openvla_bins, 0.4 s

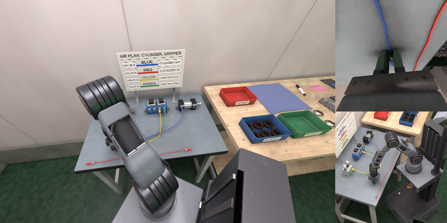R -299 215 779, -7 71 70, 33 68 -66, 15. Base. Head -65 46. Camera 722, 0 -70 -72

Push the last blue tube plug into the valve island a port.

128 126 126 129 129 129 0 128 128 128 128 128
